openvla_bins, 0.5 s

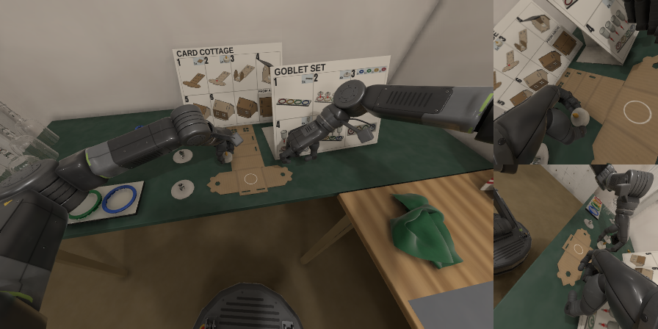R 159 -7 544, 1 64 77, -99 14 -10, 27, tips 16 18 107, 16 77 107, 6 44 75, -10 40 66, -21 39 59. L -72 -31 588, 1 64 77, -34 72 -60, 30, tips 15 -22 124, 23 -68 126, 6 -65 125, -10 -43 56, -22 -41 51. Base. Head 3 40. Camera 474, -1 -64 -77

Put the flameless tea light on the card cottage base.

128 128 128 128 128 128 72 128 128 128 128 128 128 128 128 128 128 128 128 128 128 128 166 152 109 128 128 128 42 128 128 128 128 128 128 128 128 128 128 128 128 128 128 128 128 128 128 128 128
